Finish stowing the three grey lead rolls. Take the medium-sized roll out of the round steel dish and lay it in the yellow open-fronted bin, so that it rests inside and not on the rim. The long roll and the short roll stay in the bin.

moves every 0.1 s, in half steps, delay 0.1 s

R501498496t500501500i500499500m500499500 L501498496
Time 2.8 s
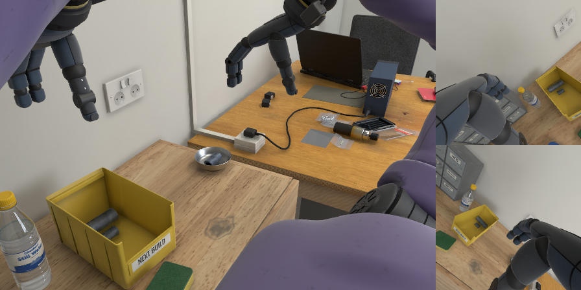C529 R522551390501600501414501551083t517489604i526592607m507592607e608542381 L457540345499600501587501450082t517511604i526408607m507408607e453537274

R502506513t500511501i500488500m500488500
R504520535
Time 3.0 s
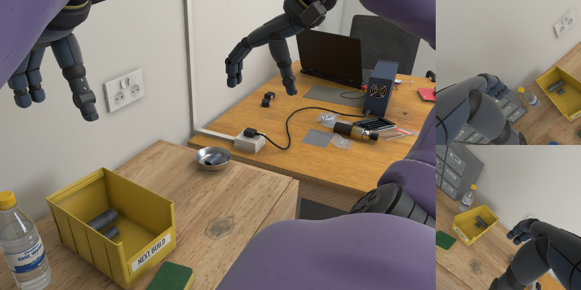C529 R522552390501600501414501551083t517490604i526591607m507591607e608542381 L457540345499600500587501450082t517511604i526408607m507408607e453537274

R506538561t500515501i500489500m500489500
R507552577t500513500i500489500m500489500
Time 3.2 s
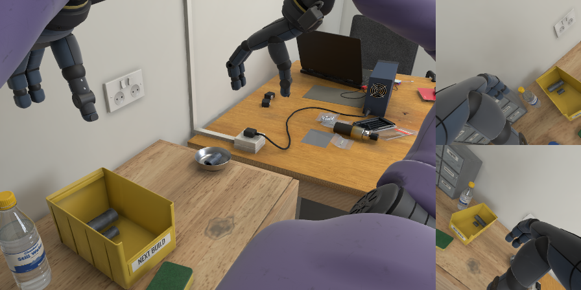C529 R522555395501600500414501551067t517499605i526582607m507582607e608545383 L457540345500600500587501450082t517511604i526408607m507408607e453537274

R505558586t500502500i500499500m500499500
R502560586t500510500i500492500m500496500
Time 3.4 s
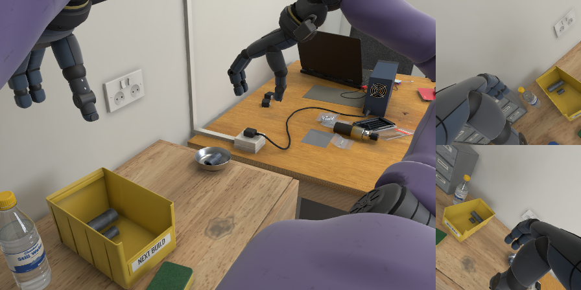C529 R523561404501600500414501551054t517507606i526576607m507576607e608552388 L457540345500600500587501450082t517511604i526408607m507408607e453537274

R501564585t500504500i500495500m500495500e492556530
R498564582i500495500m500495500
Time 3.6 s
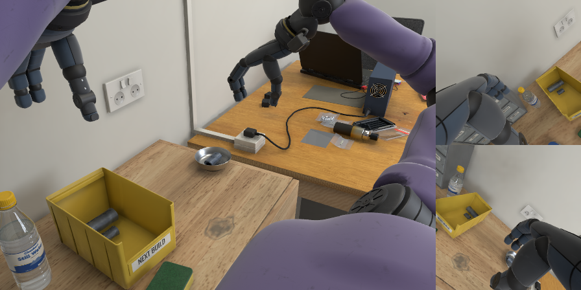C529 R523568414501600500414501551051t517509606i526575607m507575607e607559392 L457540345499600500587501450082t517511604i526408607m507408607e453537274

R498566582m500499500
R495568580t501513498i500491498m500495499
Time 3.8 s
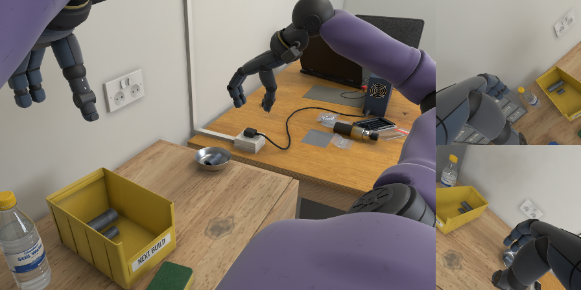C529 R522575423501600500414501551045t517511606i526572607m507572607e606564394 L457540345499600500587501450082t517511604i526408607m507408607e453537274

R492570580t500501500i500498500m500499500
R488572582t500509499i500492499m500495499
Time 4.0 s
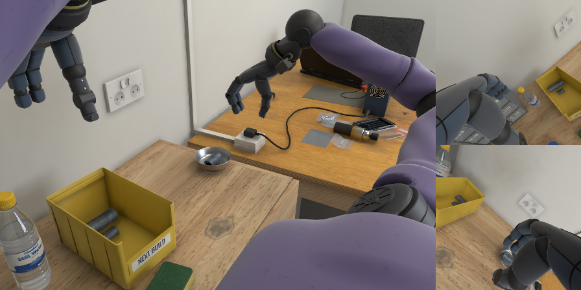C529 R522583432501600500414501551037t517516605i526569606m507569606e606567396 L457540345499600500587501450082t517511604i526408607m507408607e453537274

R485572579t499494500i500501500m500501500
R482574577
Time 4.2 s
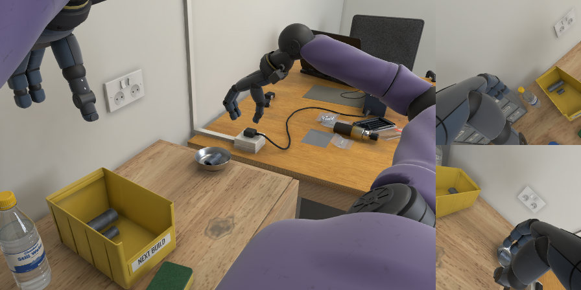C529 R520591441501600500414501551034t517517605i526567606m507567606e603569398 L457540345499600500587501450082t517511604i526408607m507408607e453537274

R477574575
R475570576
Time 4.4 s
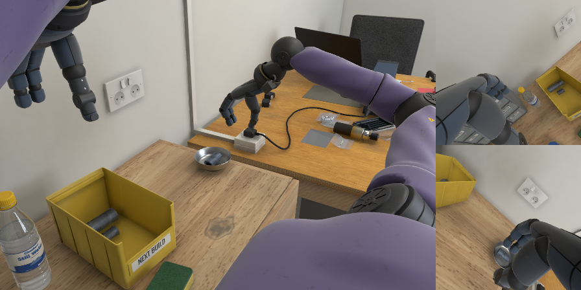C529 R518599450501600500414501551039t516513605i526568606m507568606e599574401 L457540345499600500587501450082t517511604i526408607m507408607e453537274

R472568573
R468566570
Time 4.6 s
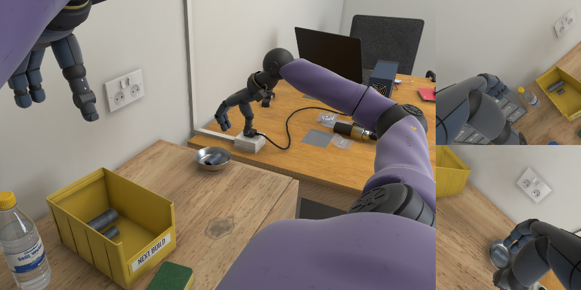C529 R515607459501600500414501551041t516512605i526569606m507569606e593581405 L457540345499600500587501450082t517511604i526408607m507408607e453537274

R461566567
R455564564
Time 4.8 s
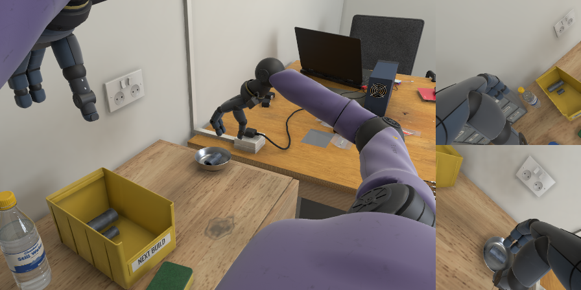C529 R511615466501600500414501551042t516512605i526569606m507569606e586589408 L457540345499600500587501450082t517511604i526408607m507408607e453537274

R453554555
R455536537
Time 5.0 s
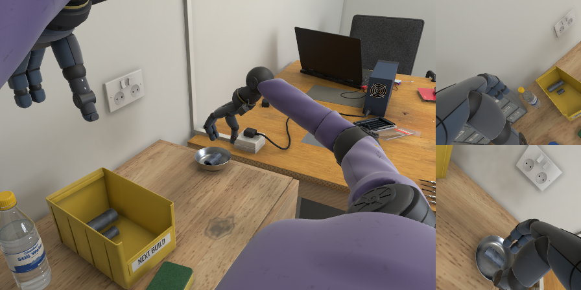C529 R506622473501600500414501551042t516512605i526569606m507569606e576596410 L457540345499600500587501450082t517511604i526408607m507408607e453537274

R469516521
R486500507
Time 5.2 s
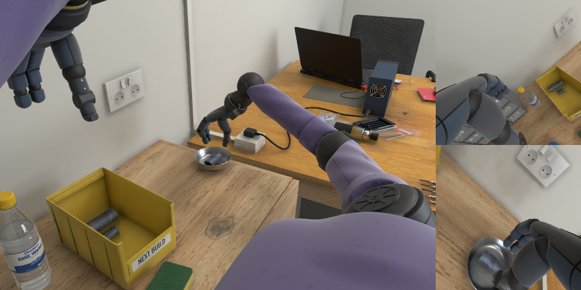C529 R501626477501600500414501551042t516512605i526569606m507569606e567598411 L457540345499600500587501450082t517511604i526408607m507408607e453537274

hold
R501496496502500501500
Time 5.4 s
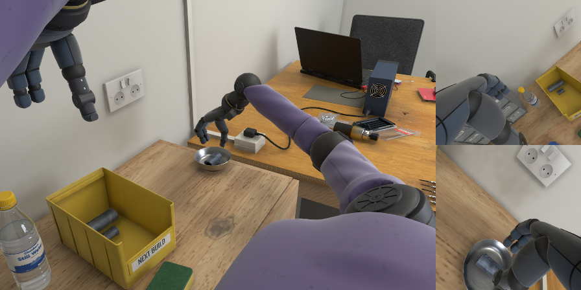C529 R501626478501600500414501551042t516512605i526569606m507569606e564598411 L457540345499600500587501450082t517511604i526408607m507408607e453537274

hold
hold
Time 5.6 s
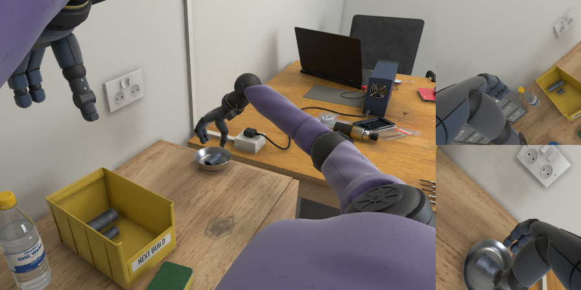C529 R501627478501600501414501551042t516512605i526569606m507569606e564598411 L457540345499600500587501450082t517511604i526408607m507408607e453537274

R501508496
R501532496
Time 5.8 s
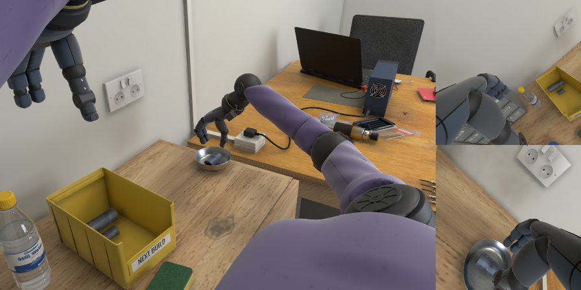C529 R500627478501600501414500551042t516512605i526569606m507569606e564599411 L457540345499600500587501450082t517511604i526408607m507408607e453537274

R500550494
R500556494
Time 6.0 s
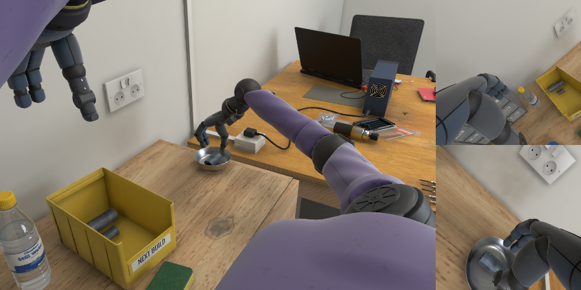C529 R500631478501600501414500551042t516512605i526569606m507569606e565600411 L457540345499600500587501450082t517511604i526408607m507408607e453537274

R500548494
R502534494
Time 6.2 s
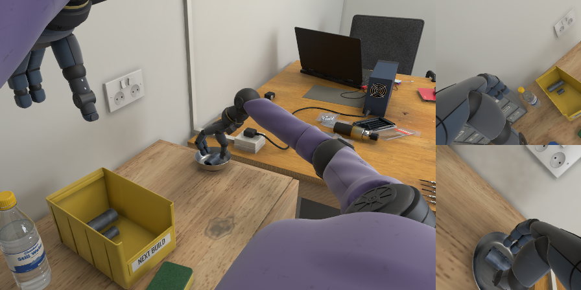C529 R500638477501600501414500551042t516512605i526569606m507569606e565602410 L457540345500600500587501450082t517511604i526408607m507408607e453537274

R504518495
hold
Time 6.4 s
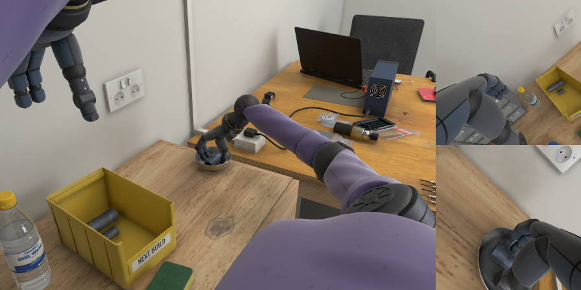C529 R500641477501600501414500551042t516512605i526569606m507569606e566604409 L457540345500600500587501450082t517511604i526408607m507408607e453537274

hold
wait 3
R500492494
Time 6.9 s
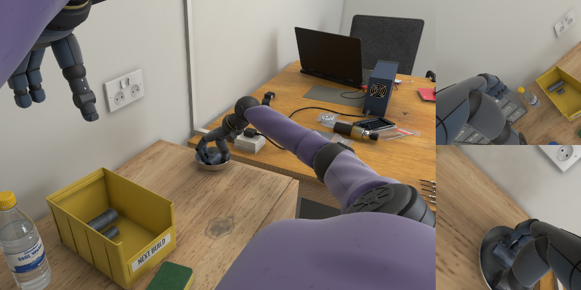C529 R501642477501600501414500551042t516512605i526569606m507569606e566604409 L457540345499600500587501450082t517511604i526408607m507408607e453537274

hold
hold
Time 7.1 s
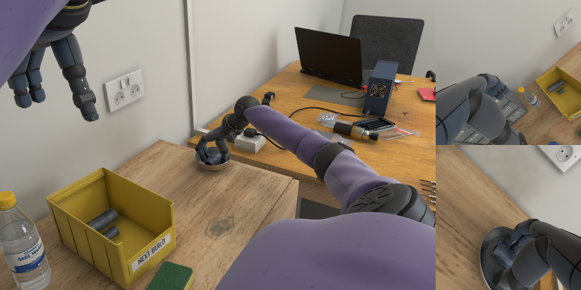C529 R500641477501600501414500551042t516512605i526569606m507569606e566604409 L457540345499600500587501450082t517511604i526408607m507408607e453537274

hold
R501498496t501509500i500492500m500492500
R501502496t501513500i500488500m500488500
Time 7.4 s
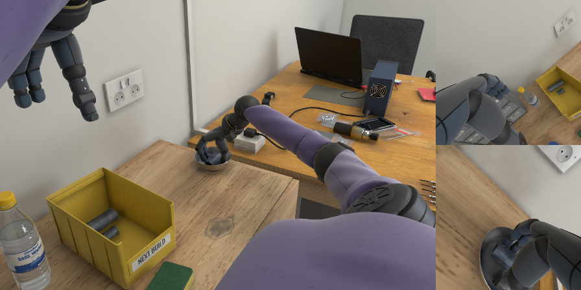C529 R500641477501600501414500551041t516512605i526569606m507569606e566604409 L457540345499600500587501450082t517511604i526408607m507408607e453537274

R501504496i500488500m500488500
R501502496t500510500i500503500m500503500
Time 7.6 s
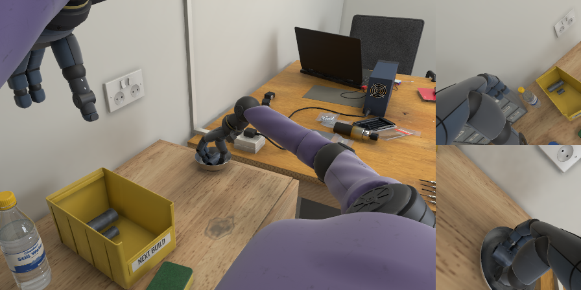C529 R500642477501600501414500551025t517520605i526561606m507561606e566604409 L457540345499600500587501450082t517511604i526408607m507408607e453537274

Rt500502499i500498499m500499499
R503494497t501514496i500488496m500494498
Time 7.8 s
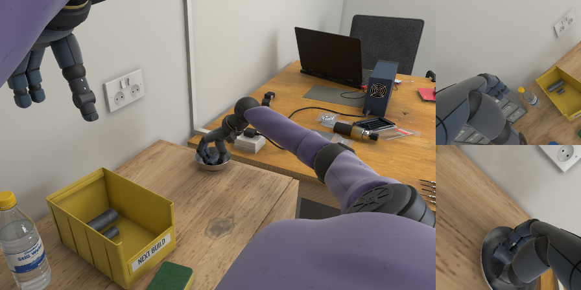C529 R500642477501600501414500551024t517522606i526562607m507562607e566605409 L457540345499600500587501450082t517511604i526408607m507408607e453537274

R501474498t502523491i500478492m500486496
R500452497t503527489i500478491m500487496
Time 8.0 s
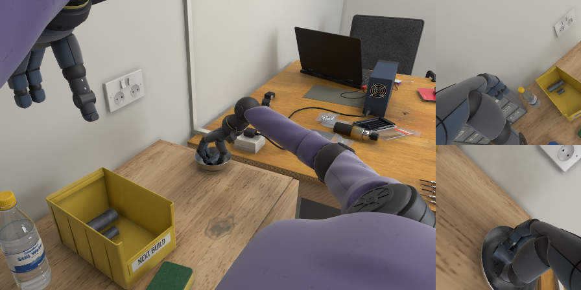C529 R501642477501600500414501551022t517523605i526560606m507560606e566605409 L457540345500600500587501450082t517511604i526408607m507408607e453537274

R503424497503502500500t503530488i500478491m500487496
R504412495
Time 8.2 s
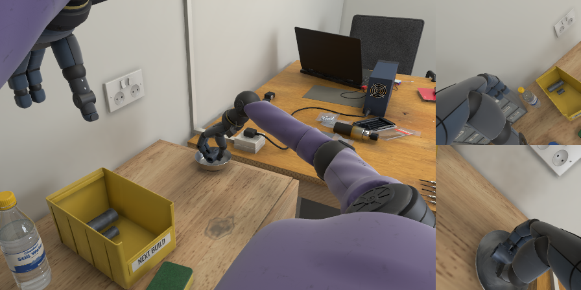C529 R500636477501600501414501551020t517523605i526559606m507559606e566603410 L457540345499600500587501450082t517511604i526408607m507408607e453537274

R505438497
R504474495
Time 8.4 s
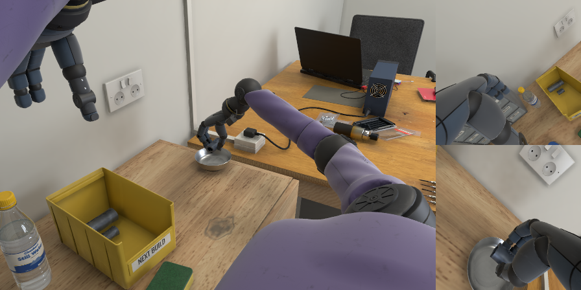C529 R501627477501600502415500552020t517522605i526558606m507558606e566600410 L457540345499600500587501450082t517511604i526408607m507408607e453537274

hold
hold
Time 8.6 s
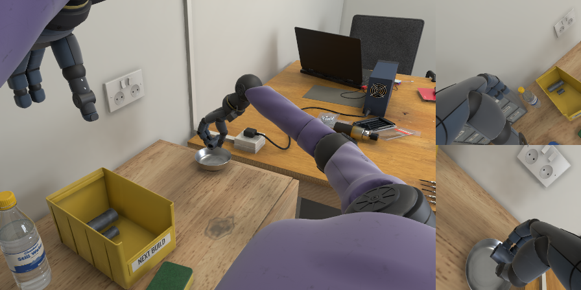C529 R501627477501600501415500552020t517522605i526558606m507558606e566599411 L457540345499600500587501450082t517511604i526408607m507408607e453537274

R493476478500496500500e502492501
R482456456498494499500
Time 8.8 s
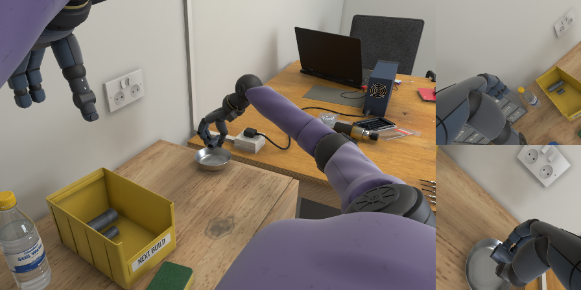C529 R501626477501600501414500552020t517522605i526558606m507558606e566599411 L457540345500600500587501450082t517511604i526408607m507408607e453537274

R469446431500490497500
R458448417500486497500
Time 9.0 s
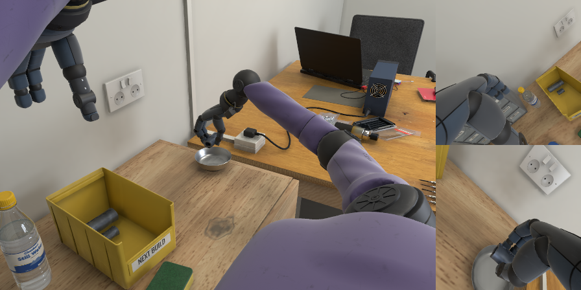C529 R498621471502600501413501549020t517522605i526558606m507558606e568598411 L457540345499600500587501450082t517511604i526408607m507408607e453537274

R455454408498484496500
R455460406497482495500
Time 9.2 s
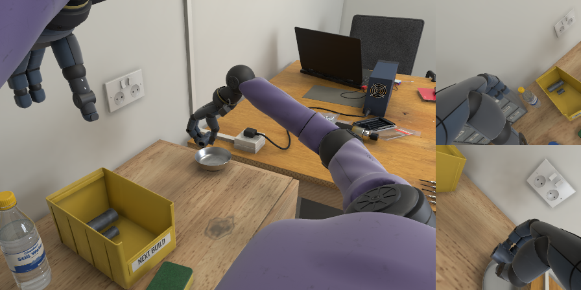C529 R494616462503600501410502544020t517522605i526558606m507558606e569597411 L457540345499600500587501450082t517511604i526408607m507408607e453537274

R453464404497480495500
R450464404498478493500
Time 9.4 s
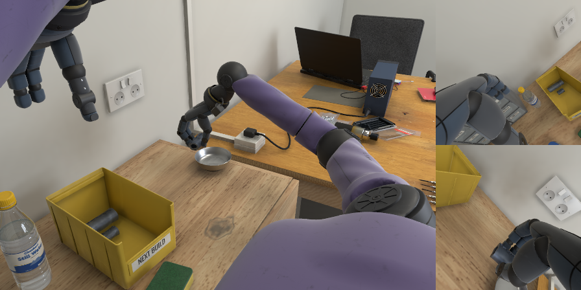C529 R489613452506600500408505538020t517522605i526558606m507558606e567597411 L457540345500600500587501450082t517511604i526408607m507408607e453537274

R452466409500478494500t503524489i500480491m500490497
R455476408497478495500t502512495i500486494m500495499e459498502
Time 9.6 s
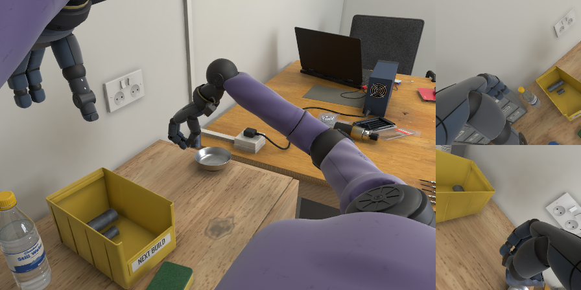C529 R484609442508600501405507531000t518542599i526547603m507547603e564597411 L457540345500600500587501450082t517511604i526408607m507408607e453537274

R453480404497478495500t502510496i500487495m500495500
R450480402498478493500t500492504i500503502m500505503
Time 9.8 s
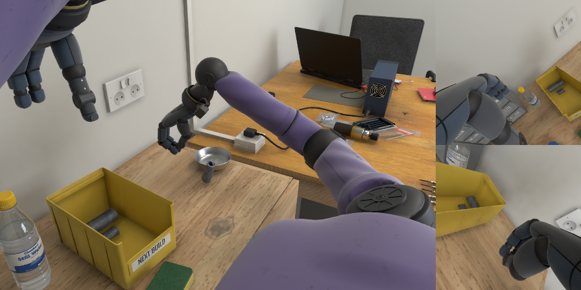C529 R479607433510600500403510523000t517541600i526546603m507546603e560597411 L457540345500600500587501450082t517511604i526408607m507408607e453537274

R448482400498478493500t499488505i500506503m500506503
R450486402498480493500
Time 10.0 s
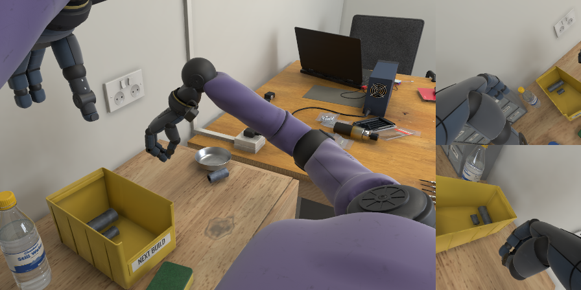C529 R473605422512599501402512514000t517539602i526547605m507547605e554597411 L457540345499600500587501450082t517511604i526408607m507408607e453537274

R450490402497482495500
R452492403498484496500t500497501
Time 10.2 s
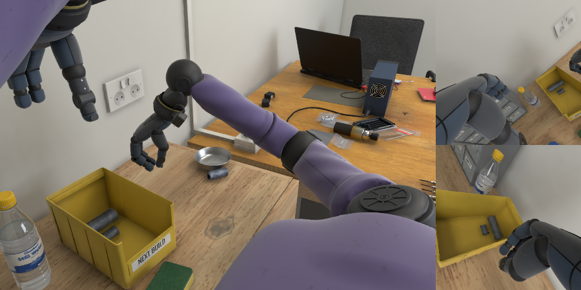C529 R468604412515599501401515507005t516531605i526551606m507551606e548597410 L457540345499600500587501450082t517511604i526408607m507408607e453537274

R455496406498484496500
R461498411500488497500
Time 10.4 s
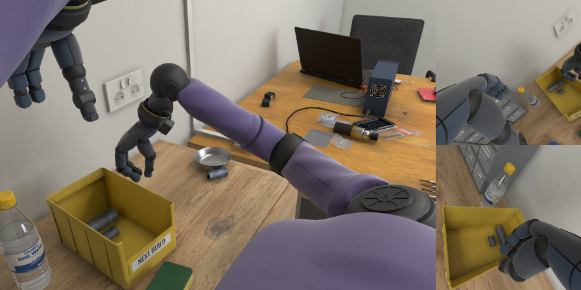C529 R463604402516599502401516501006t516530605i526552606m507552606e541598409 L457540345499600500587501450082t517511604i526408607m507408607e453537274

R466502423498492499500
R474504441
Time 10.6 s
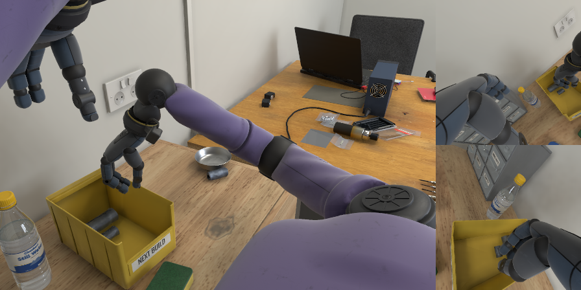C529 R459604393517598502402517497007t516529605i526552606m507552606e535598407 L457540345500600500587501450082t517511604i526408607m507408607e453537274

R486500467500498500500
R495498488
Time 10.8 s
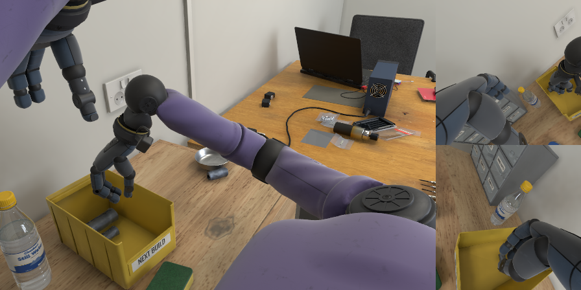C529 R456605388518598502402518496007t516529605i526552606m507552606e530599405 L457540345500600500587501450082t517511604i526408607m507408607e453537274

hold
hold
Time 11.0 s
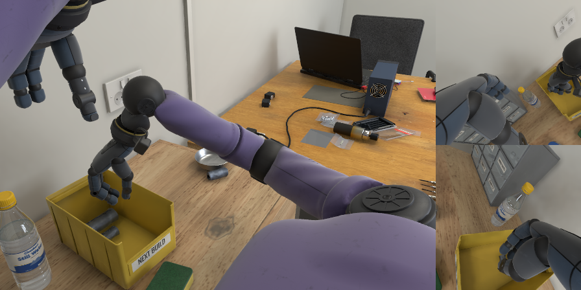C529 R456605387517598502402518496007t516529605i526552606m507552606e530599405 L457540345499600500587501450082t517511604i526408607m507408607e453537274

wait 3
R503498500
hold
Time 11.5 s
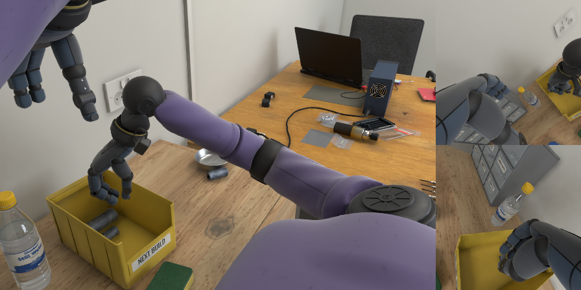C529 R456605388517598502402518496007t516529605i526552606m507552606e529599405 L457540345499600500587501450082t517511604i526408607m507408607e453537274

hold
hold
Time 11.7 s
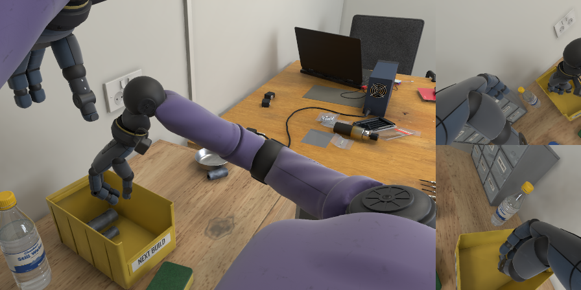C529 R456605388517598502402517496007t516529605i526552606m507552606e530599405 L457540345499600500587501450082t517511604i526408607m507408607e453537274

R515492516502498501500t500488500i500512500m500512500
R531488540502496501500t500476500i500524500m500522500
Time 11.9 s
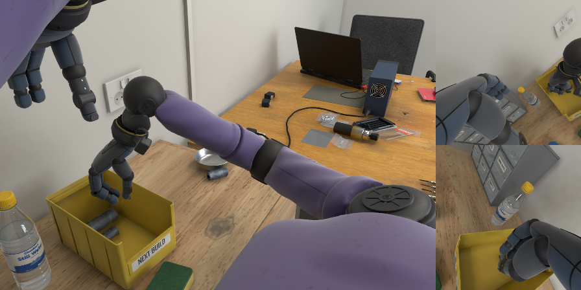C529 R456605388517598502402517495007t517529605i526552606m507552606e530599405 L457540345500600500587501450082t517511604i526408607m507408607e453537274

R549488563503492505500t500468500i500531500m500528501
R560490575505488507500m500522500
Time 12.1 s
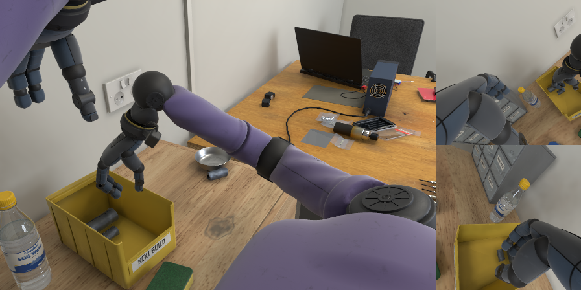C529 R460604394516599503402516494036t516515606i526567607m507567607e533599406 L457540345500600500587501450082t517511604i526408607m507408607e453537274

R563496580505486507500m500514499
R562502582506484508500i500506499e576494515
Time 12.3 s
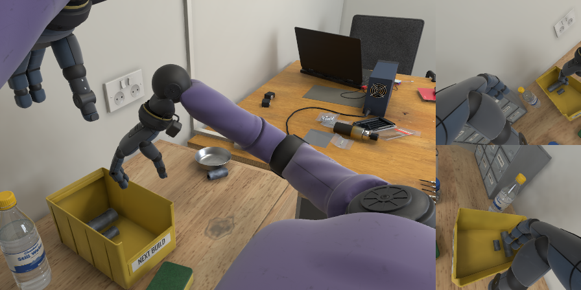C529 R467603403513599506402514489068t516498606i526582607m507582607e541599409 L457540345499600500587501450082t517511604i526408607m507408607e453537274

R562510582508484509500
R562516582508484509500m500501500
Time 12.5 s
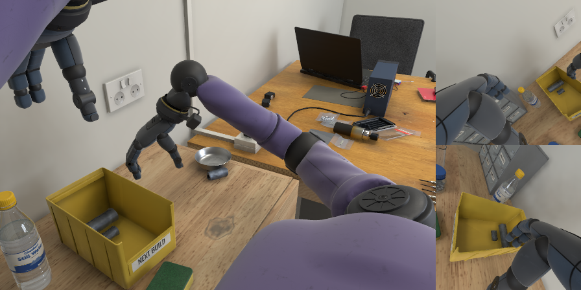C529 R473604412510599509402511484074t516496606i526585606m507585606e549598411 L457540345500600500587501450082t517511604i526408607m507408607e453537274

R560520578506482508500
R560524578509482508500
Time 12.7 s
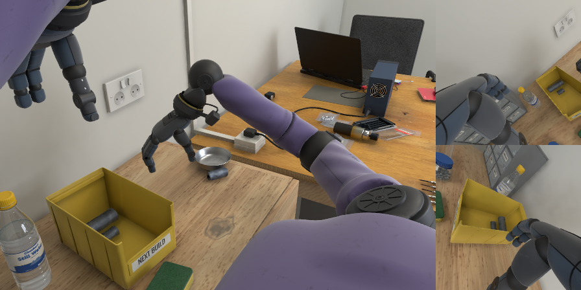C529 R479607421506599511403508478075t516495605i526585606m507585606e558598411 L457540345500600500587501450082t517511604i526408607m507408607e453537274

R558528576509484508500
R555532577508484509500
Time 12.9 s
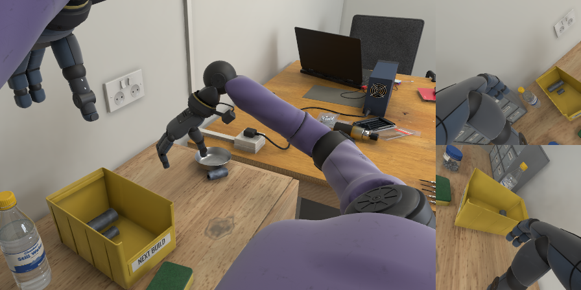C529 R485610430502599515404506472075t516495605i526586606m507586606e565598411 L457540345500600500587501450082t517511604i526408607m507408607e453537274

R556538579506484508500
R554542578506486508500
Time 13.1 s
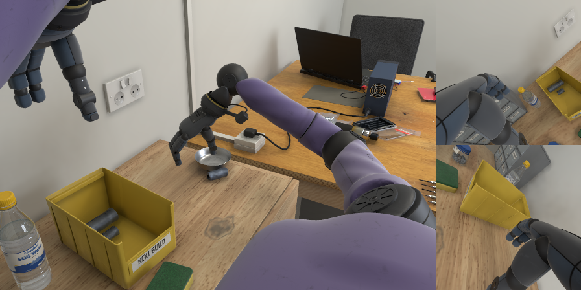C529 R491614439497599517406503466075t516495605i526586606m507586606e570598410 L457540345499600500587501450082t517511604i526408607m507408607e453537274

R551544573506488505500
R548542567506490505500
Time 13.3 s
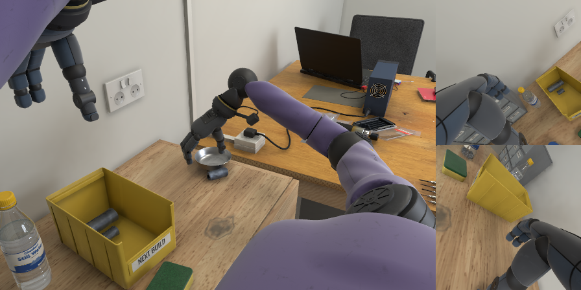C529 R497619448494598518408501462075t516495605i526586606m507586606e573598410 L457540345499600500587501450082t517511604i526408607m507408607e453537274

R538538551
R528532535
